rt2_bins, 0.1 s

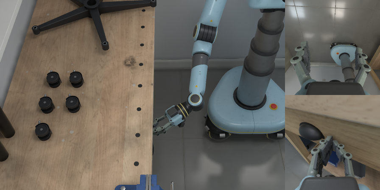R 548 -573 34, 48 -84 -26, -87 -50 1, 0. L 615 242 204, -1 0 -100, 0 -100 0, 104. Camera 1361 -504 1362, -60 -7 -80, -3 100 -6

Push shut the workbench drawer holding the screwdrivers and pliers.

0 128 123 128 127 127 128 255 128 128 128 128 128 128 0
